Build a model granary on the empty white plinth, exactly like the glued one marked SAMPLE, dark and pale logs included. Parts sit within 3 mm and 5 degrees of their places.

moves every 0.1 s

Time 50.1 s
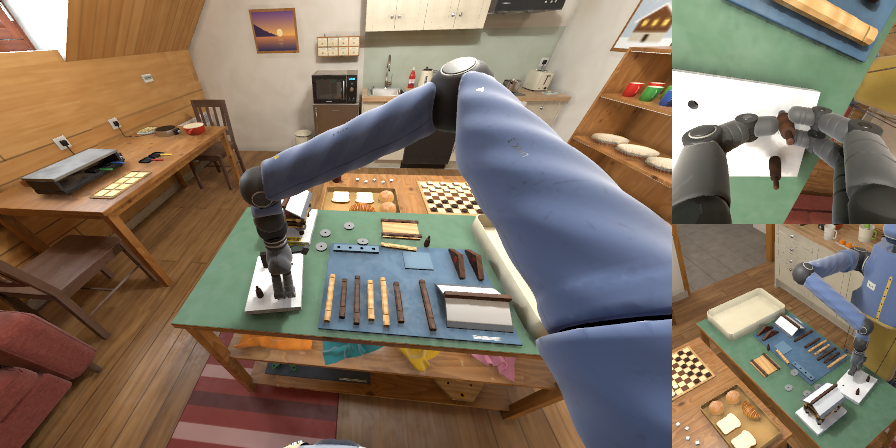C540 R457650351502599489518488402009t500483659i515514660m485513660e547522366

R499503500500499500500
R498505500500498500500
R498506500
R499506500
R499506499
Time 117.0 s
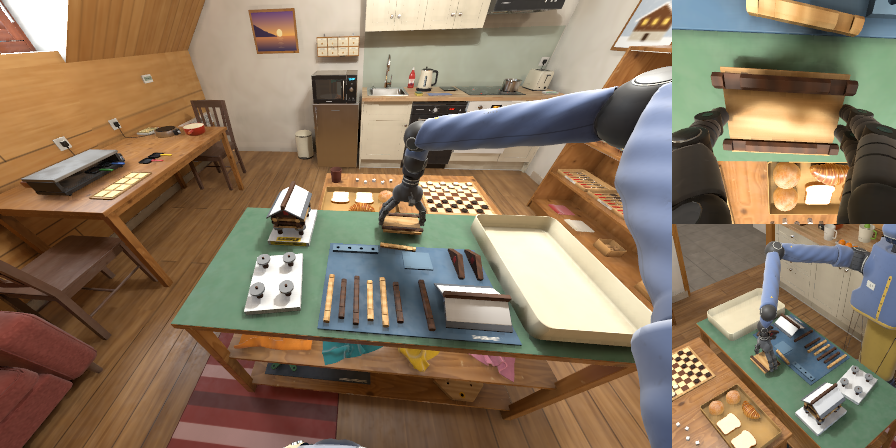C540 R563649432498600501401498512144t500415677i515582679m485582679e618523348

hold
R499500499
hold
R499499498
R499499498
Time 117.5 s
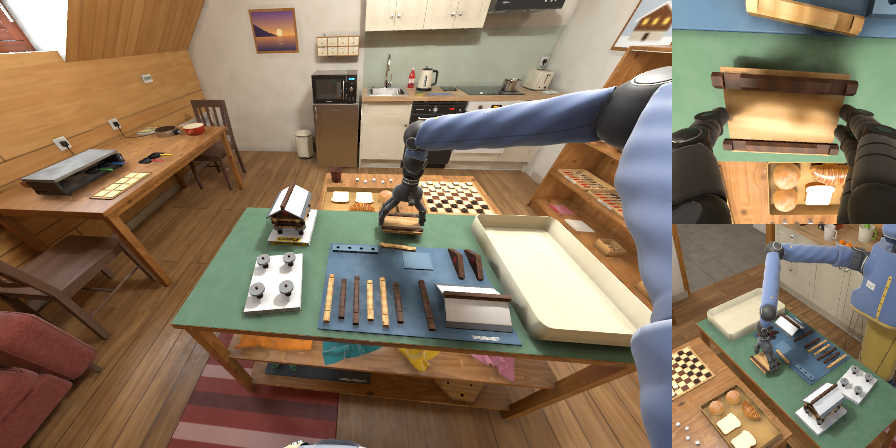C540 R563649431498600501401498512144t500415677i515582679m485582679e618523348

R499499498
R499499499
hold
hold
R488498493500496499500
R476496487500491499500
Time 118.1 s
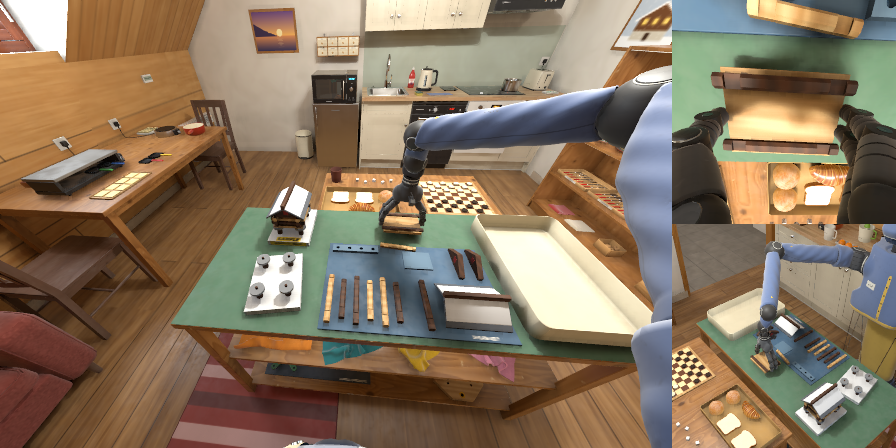C540 R561649430498600501400498510144t500415677i515582679m485582679e617522348

R465494482500486500500e503496497
R461494479500483500500e502494497
R458493476500482500500e501494498
R455494475500482500500e499495499
R455493476500482500500e498494499
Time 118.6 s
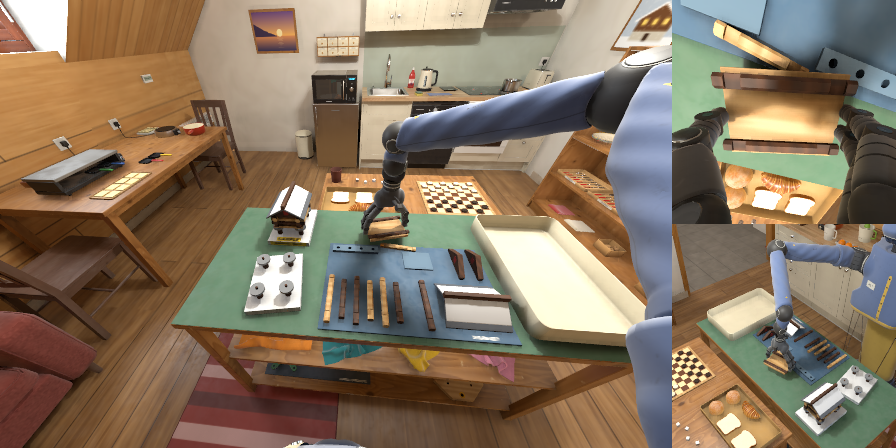C540 R541645419499600501402499479144t500415677i515582679m485582679e610517350

R455493476500481500500
R455492475499481500500
R454494474499481500500
R456494476500481500500e495494500
R455493476500481500500e493492500
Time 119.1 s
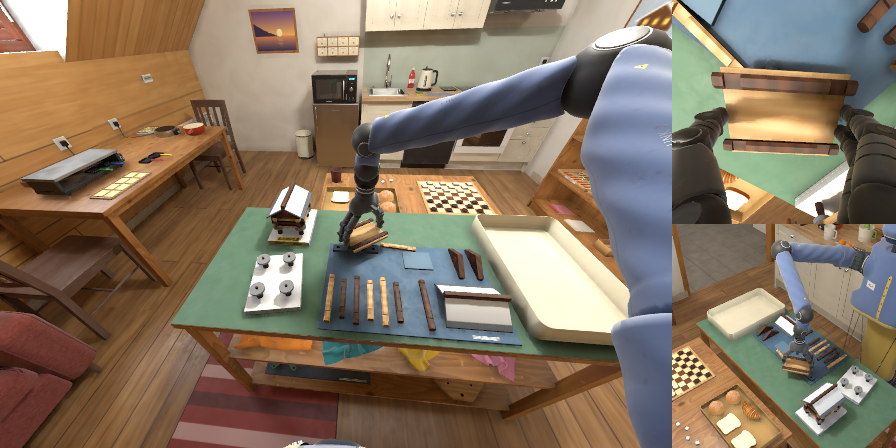C540 R519642407499600501414500449144t500415677i515582679m485582679e597511354

R455492475499482500500e493492500
R455493475499482500500e493494501
R455494475500481500500e492495501
R456494476500481500500e491494500
R455493476500481500500e490493500
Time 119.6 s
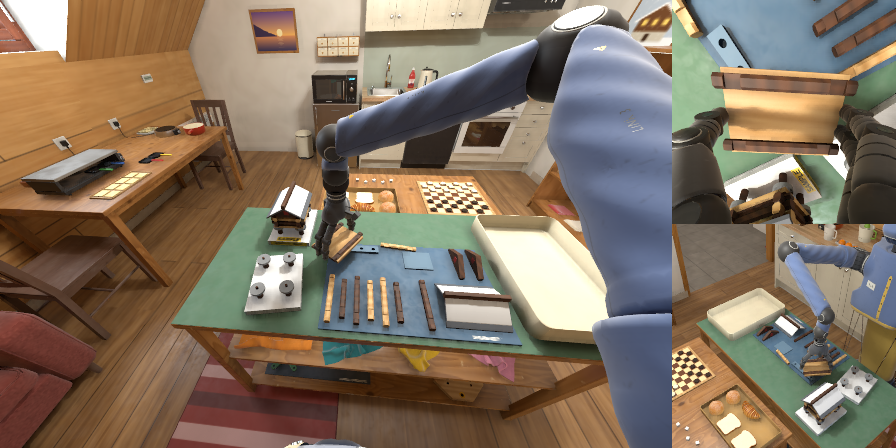C540 R494638392500600501440500420144t500415677i515582679m485582679e580506358

R455493476500481500500e488493500
R455493476499481500500e489492499
R456494476499481500500e488493499
R456494476500482500500e488493499
R455495475500482500500e487493499
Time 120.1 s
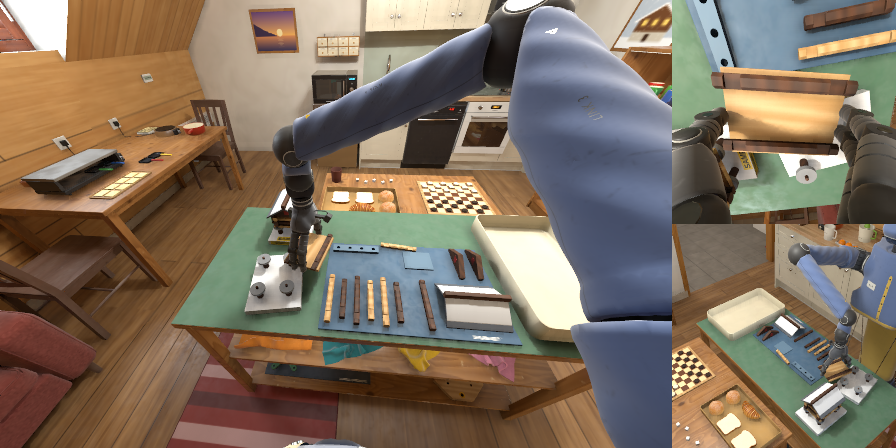C540 R470634379500600501472501404144t500415677i515582679m485582679e559501359

R456497475500482500500e486494498
R456499476500482501500e486495498
R459502479499483501500
R465504482499485500500
R475509486500491500500
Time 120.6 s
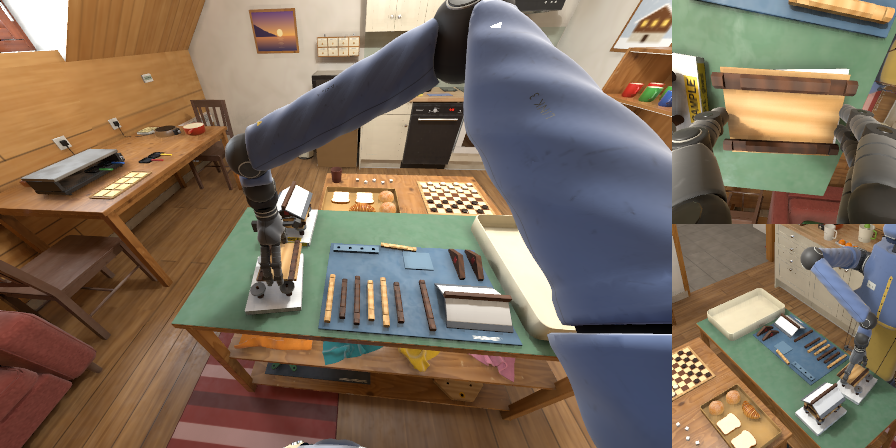C540 R450634368500600500501500400144t500415677i515582679m485582679e538500359

R483512490500496500500
R491509495
R497504498
R499501500501500501500
hold
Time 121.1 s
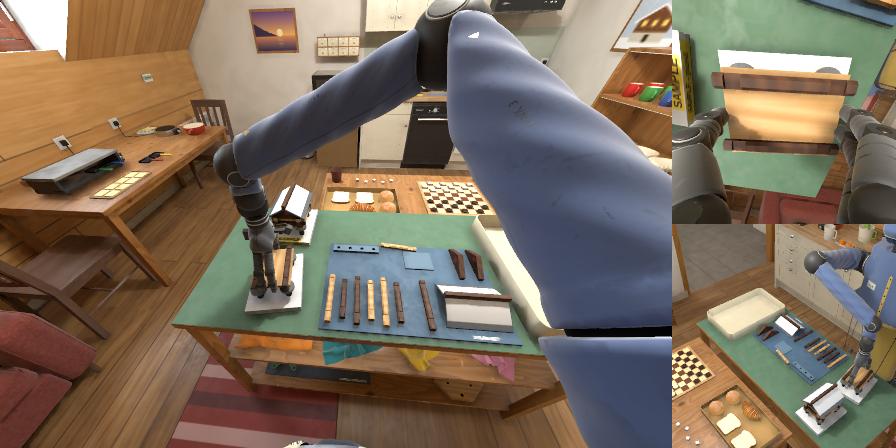C540 R444638365500600500508500400144t500415677i515582679m485582679e534503359

R499500499500500500500
R499500499
R499501500
R499503500
R499505499500499500500
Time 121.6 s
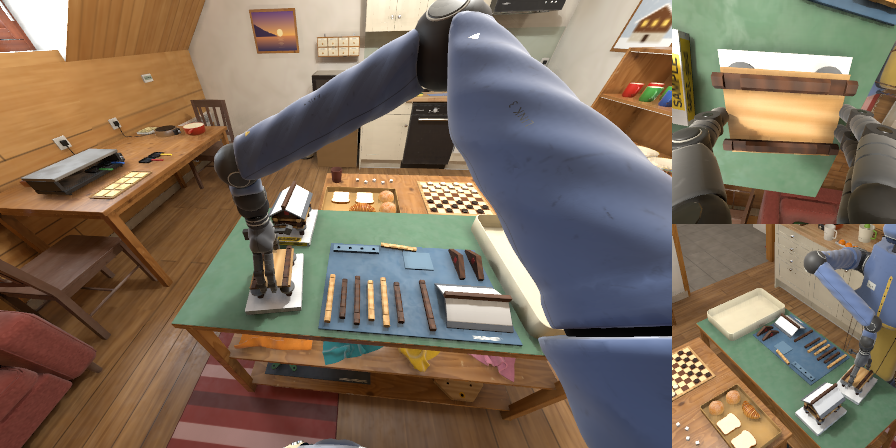C540 R444638365500600500508500400144t500415677i515582679m485582679e534503360

R499507499
R499507499
R499507499
R499506500
R499504500
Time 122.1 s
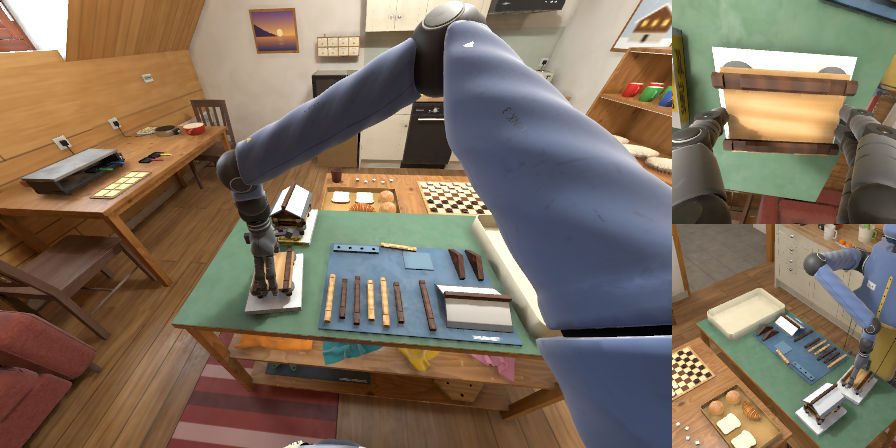C540 R444642365499600500508500400144t500415677i515582679m485582679e534505361

hold
hold
Ri500482503m500481503
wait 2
R499501500
R499502501
hold
R499501500
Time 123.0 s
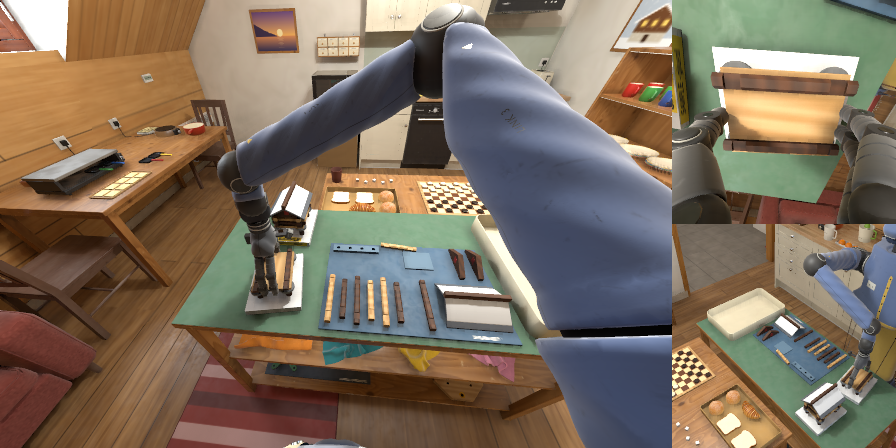C540 R444642365499600500508500400144t500415677i515582679m485582678e534506361

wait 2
Rt500512503i500491502m500490502
Rt500499500i500500501m500500501
Rt500498500i500501500m500501500
Rt500498500i500502500m500502500
Rt500497500i500503500m500503500
Rt500495500i500506500m500506500
Rm500505500
Rt500498500i500503500
hold
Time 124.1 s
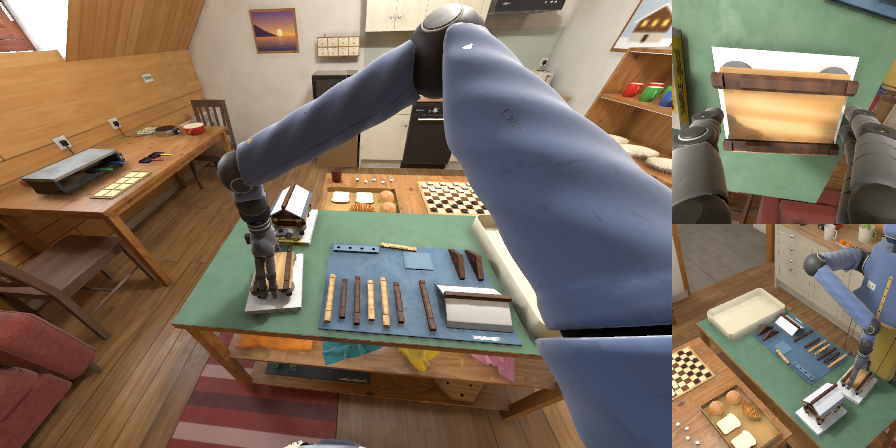C540 R444642365499600500508500400153t500408677i515591678m485590678e534506361

hold
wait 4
R499494500
R499484500e526484496
R499477500e526477493
R499474499e527478493
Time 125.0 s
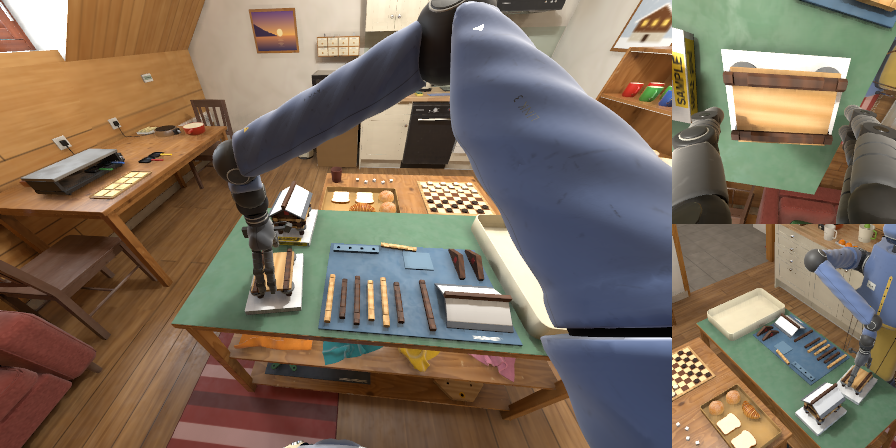C540 R444635365499600500509500400153t500408677i515590678m485590678e534501359

R499481499e528486496
R499492500e526493499
Re525497501
hold
hold
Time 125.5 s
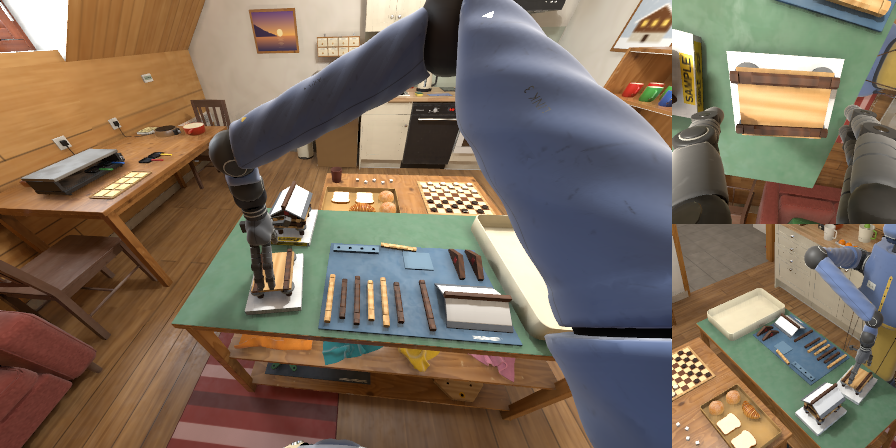C540 R444631365499600500508500400153t500408677i515590678m485590678e535497357

R505500498500496499500t500509500i500492500m500492500
R512501496500491500500t500512500i500488500m500488500
R518502494500487500500t500511499i500489499m500489499
R522502493500485500500t500509499i500490499m500490499
R525502492500484500500t500507500i500489500m500489500
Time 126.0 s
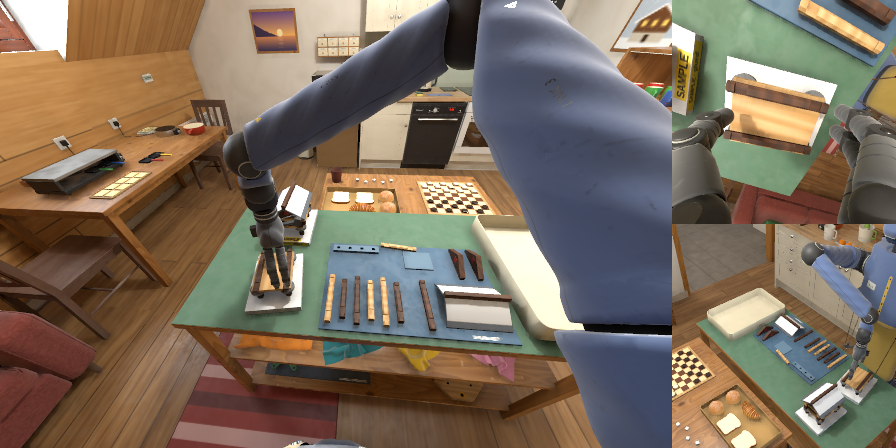C540 R453631362499600500529500404129t500423676i515574678m485574678e541495357

R525502492500483500500t500506500i500488500m500488500
R525502492500482499500t500506500i500488500m500488500
R525502492500482499500t500507500i500489500m500488500e545490494
R526502492500482500500t500508500i500488500m500488500e547490493
R526502491499482500500t500508500i500488500m500488500e547490492
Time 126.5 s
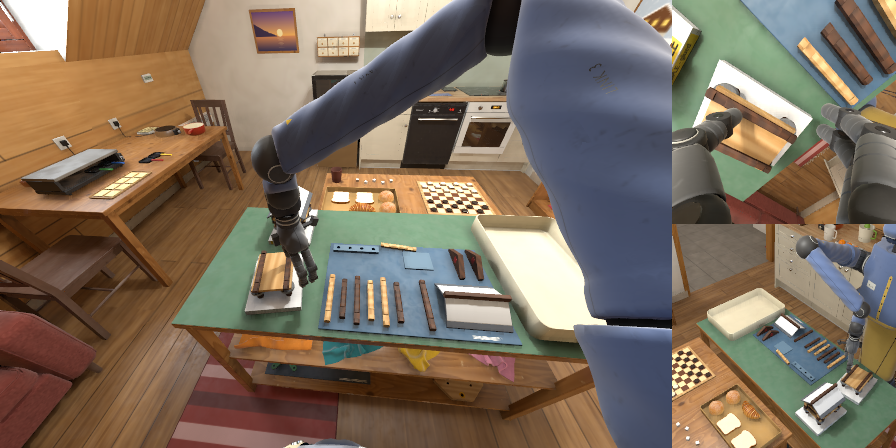C540 R467632358499600501559501420100t500434677i515556678m485556678e553491355

R526502491499483499500t500509500i500488500m500488500
R526503492500483499500t500509500i500488500m500488500
R525503492500482500500t500510500i500488500m500488500
R525504492500482500500t500510500i500488500m500488500
R526505492500482500500t500510500i500488500m500488500
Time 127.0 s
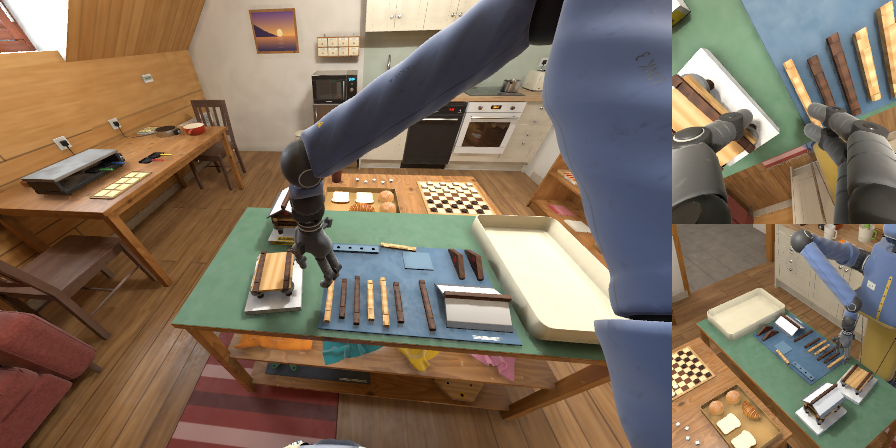C540 R482634354499600501583501444068t500448677i515538678m485538678e564487352

R526506492500482499500t500512500i500488500m500488500e545496490
R525507492500482499500t500512500i500488500m500488500e543497490
R523509492499482499500t500512500i500489500m500490500e544502492
R522512493499483500500t500512500i500495500m500495500e544504492
R521515493500483500500t500512500i500496500m500497500e541506493
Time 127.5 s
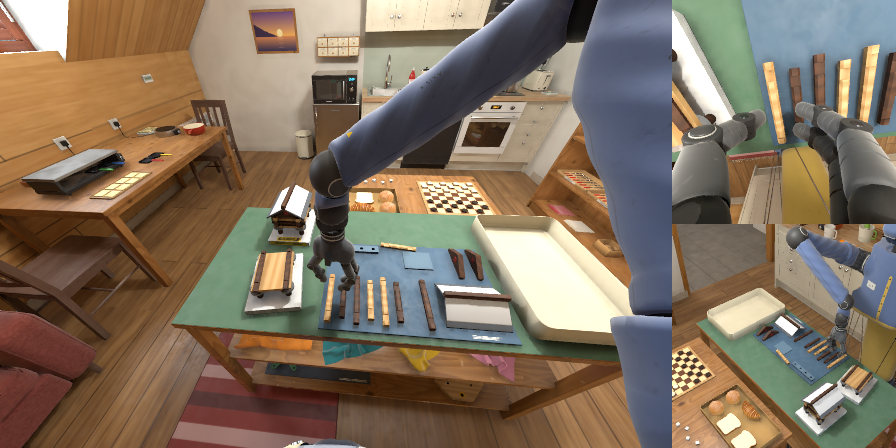C540 R495639350499600500597501474035t500466677i515524678m485524678e574486350

R517516494500485500500t500512500m500498500
R511517495500487500500t500506498i500493498m500493498
R507519497500491499500t500503500i500499500m500499500
R504518499t500506498i500496499m500496499
R501511500t500514496i500491497m500491497
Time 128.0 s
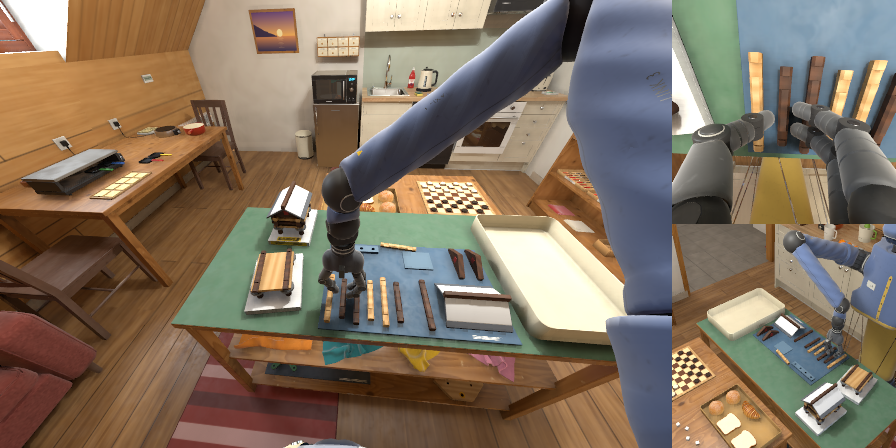C540 R500648348500600500600500491019t500478675i515519677m485519677e577492353

Rt500501500i500501500m500501500
R499501499t500496502i500505501m500505501
Rm500507502
R499502500
R499509500500499500500
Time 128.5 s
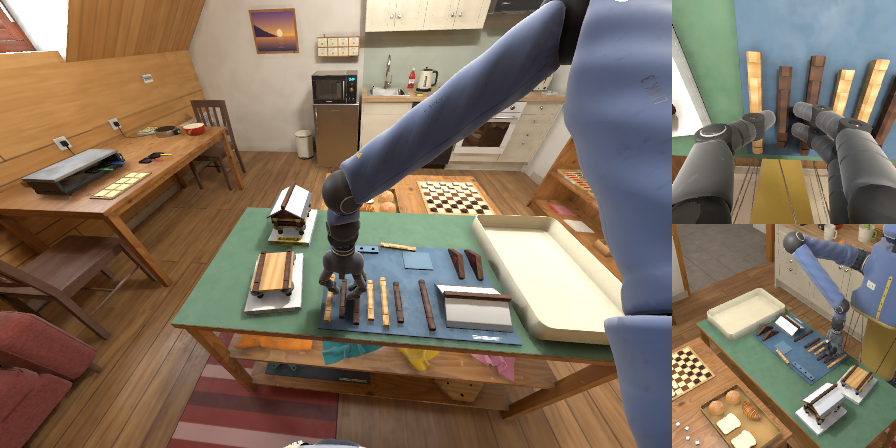C540 R500649348500600500600500491022t500477676i515522678m485522678e577493353

R498516499
R498518499501500500500
R499515500e523511500
R499509500e524506497
Re527503495
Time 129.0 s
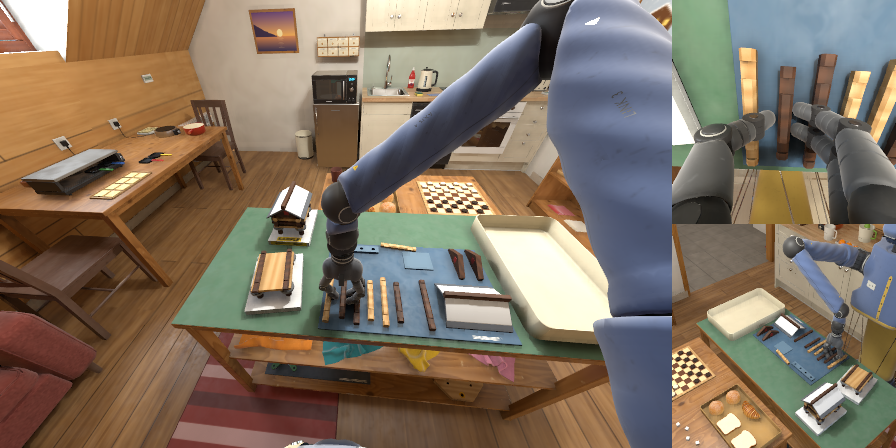C540 R500655348500600501600500491021t500477676i515520677m485520677e574498356

Ri500502501m500502501
Rm500503501
Rt500503500i500499501m500499501
Rt500504500i500497501m500497501
Rt500505500i500496501
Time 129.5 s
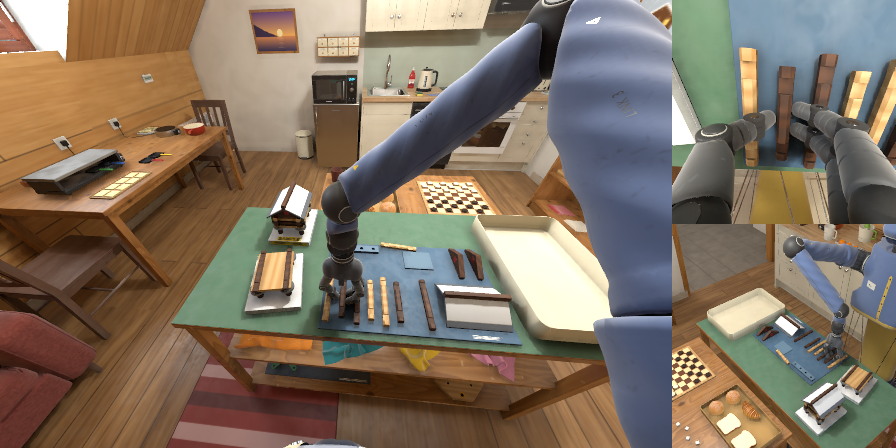C540 R500655348500600501600500491019t500478677i515519678m485519678e575498356

Rt500505500i500495500m500495500
Rt500506500i500494500m500494500
Rt500501500i500499500m500498500
Rt500506497i500496498m500497498
Rt500511496i500493497m500494497
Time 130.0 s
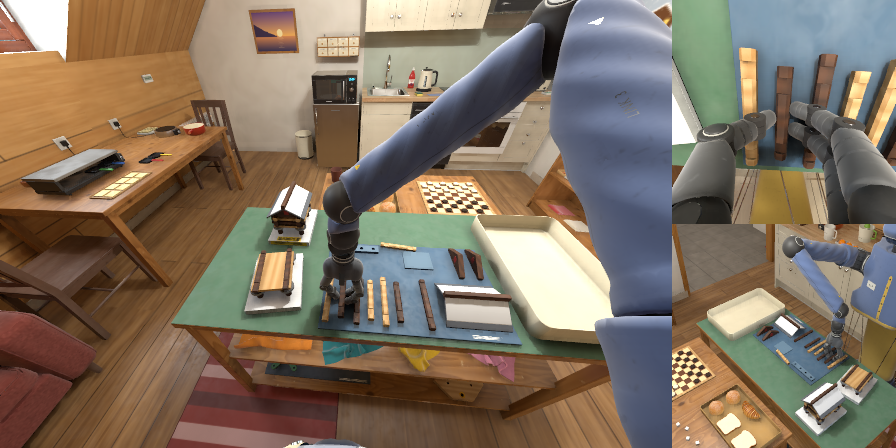C540 R500655348499600501600501491016t500478677i515516679m485517679e575498356

R500503499t500514494i500491496m500492496
Rm500492497
R500501499t500513495
R500495499t500512496
R500487499
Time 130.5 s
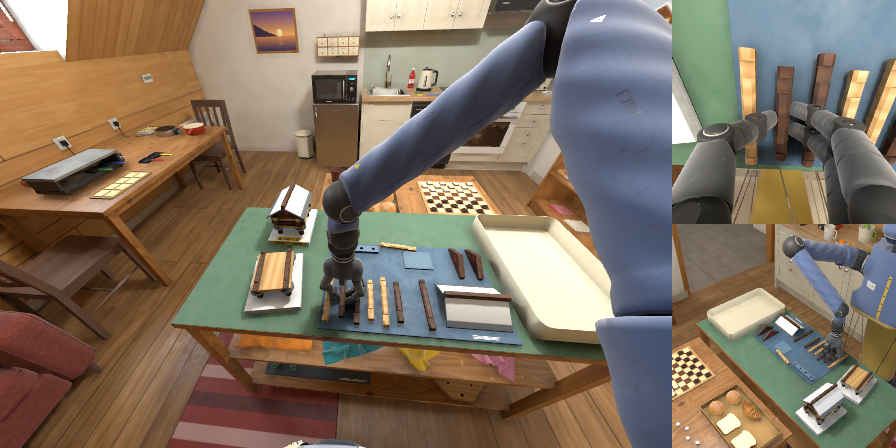C540 R500654348499600501600501491014t500480676i515516678m485516678e575498356

R499482500
R499482500
R499489500
hold
hold
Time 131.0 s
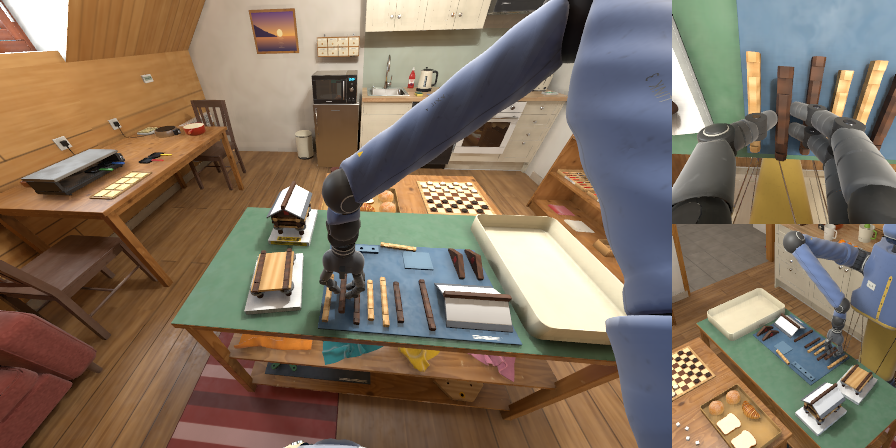C540 R500648348500600501600501491014t500480676i515516678m485516678e577493353

hold
R496492499500503500500e526494491
R493484499500506500500e525488488
R489481500501511500500
R485483500502515500500
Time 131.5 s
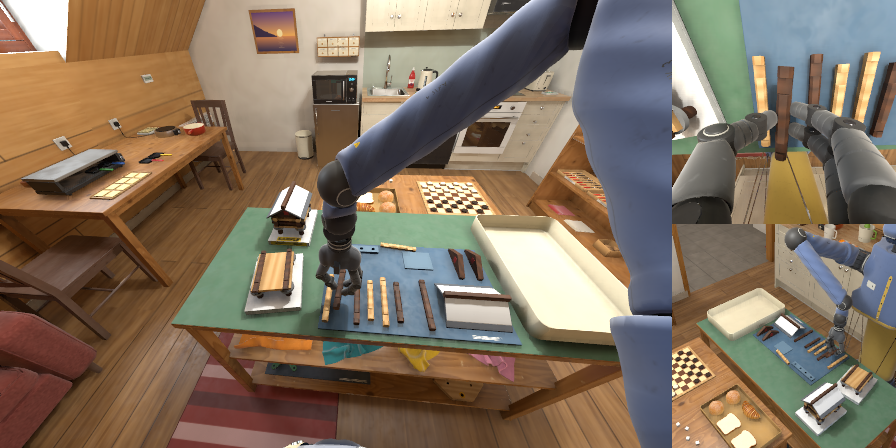C540 R497641348499600502598501479014t500480676i515516678m485516678e576488351

R480485501502517500500
R477488501502518501500
R475489501503518501500e508495495
R475491500503518501500e505495496
R474492500502518501500e506497497
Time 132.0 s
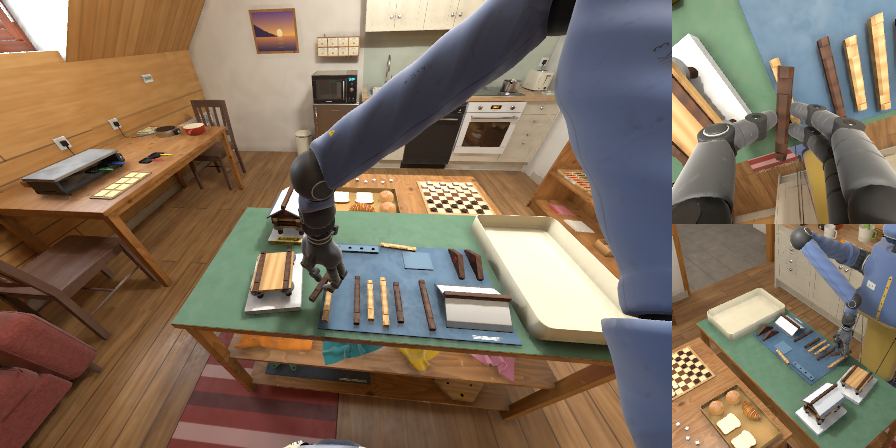C540 R485635348499600507585504448014t500480676i515516678m485516678e566485351

R474494500502518501500
R474495500503518502500
R474495501503518502500
R473496500502518502500
R473497500502518502500e503500500
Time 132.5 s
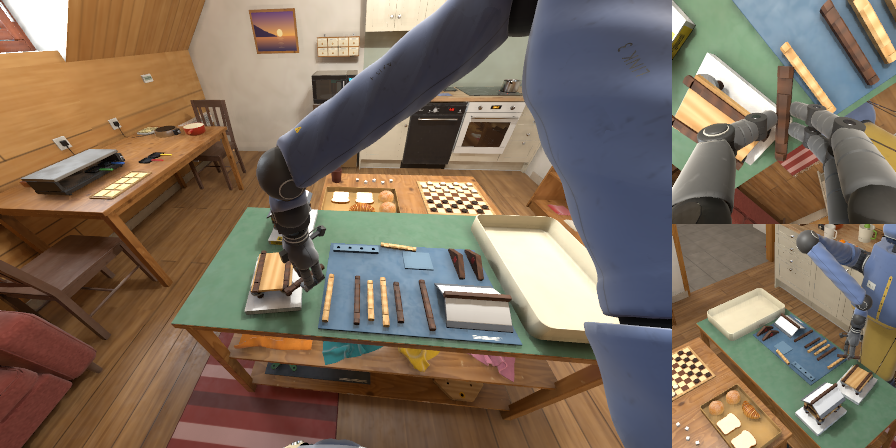C540 R471632349499599510563509422014t500480676i515516678m485516678e554485352

R473497500503518502500e502499499
R473497500503518502500e503500500
R473499500502518503500e504502501
R473499501502518503500e504502502
R474501500502518503500
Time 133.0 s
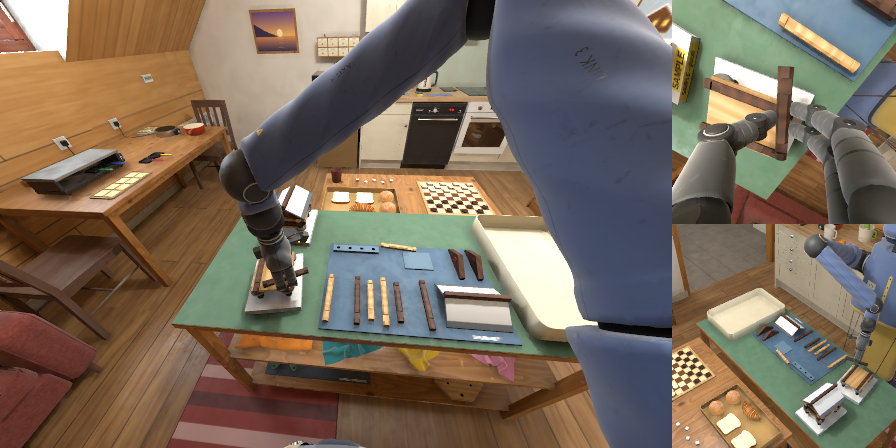C540 R457631349499599515532514406014t500480676i515516678m485516678e541486352

R474502500503517503500
R476503500503516503500
R478505500502514503500
R484510500501508502500
R488514500501504501500
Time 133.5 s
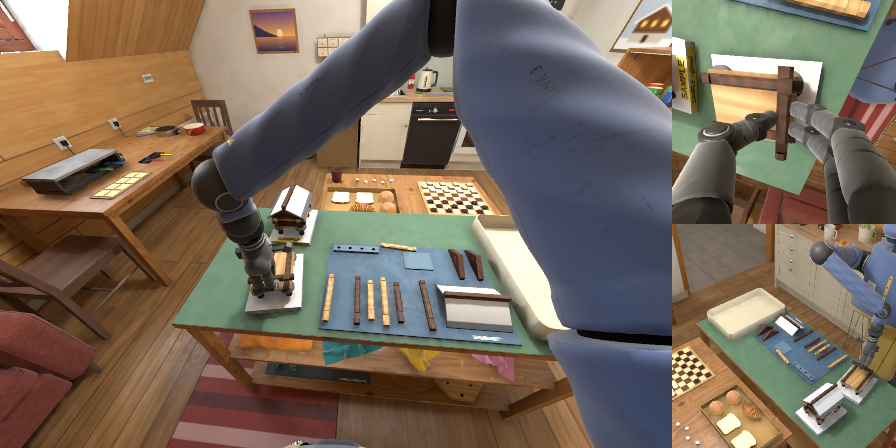C540 R447634349498598518509518402014t500480676i515516678m485516678e531491354

R493510500
hold
hold
hold
R499502500498500499500
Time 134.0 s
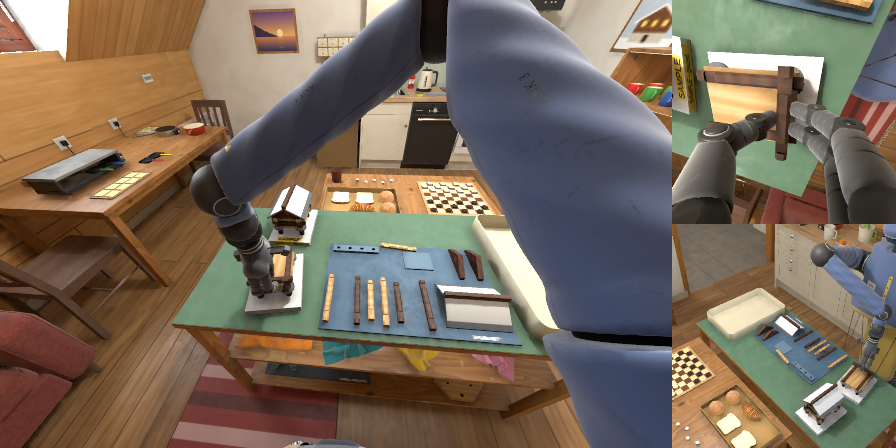C540 R446635349498598518508518402014t500480676i515516678m485516678e528493355

R499505500497500499500
R499507500
R499507500e523500503
R499507499e523499502
R499507499e523500503
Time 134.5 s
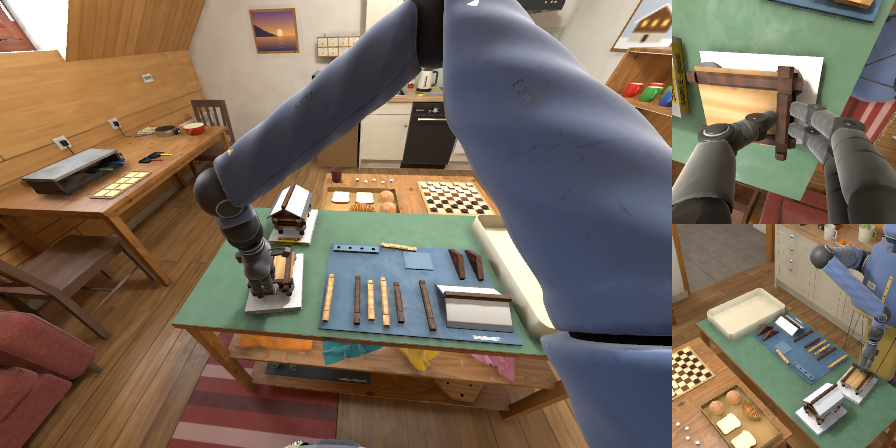C540 R446638349499599516508516402013t500480676i515516678m485516678e528494355

hold
Ri500492497m500493497
hold
hold
Rt500505499i500496499m500496499
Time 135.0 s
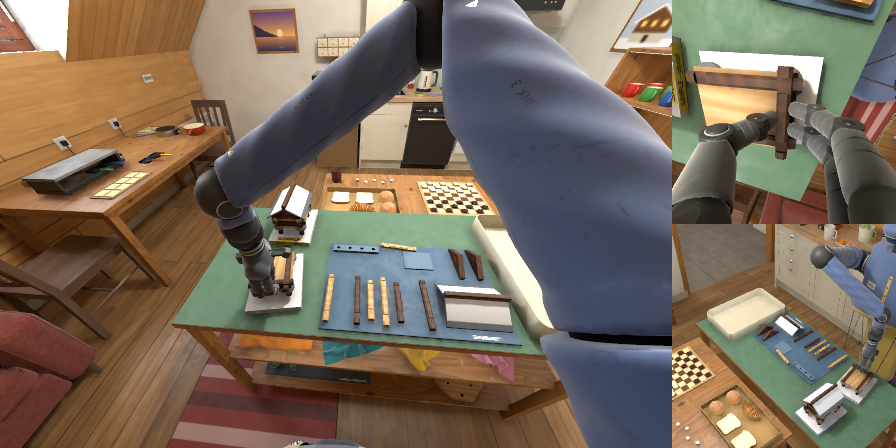C540 R446639349499599516508516402011t500482676i515515677m485515677e528495356

Rt500501500i500499500m500499500
Rt500499500i500501500m500501500
Rt500498499i500502499m500502499
Rt500497499i500503499m500503499
Rt500498500
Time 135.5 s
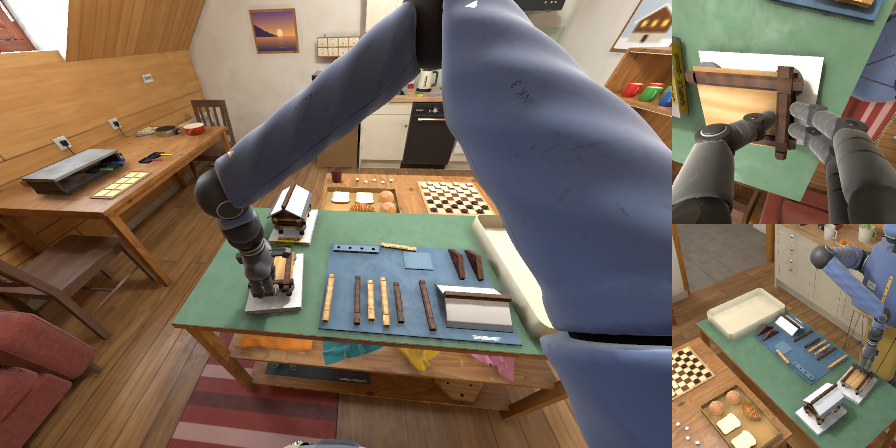C540 R446639349499599516508516402016t500479675i515517677m485517677e528495355

hold
Ri500503501m500503501
hold
Rm500504502
Ri500504502
Rm500500501
R500495500m500499500
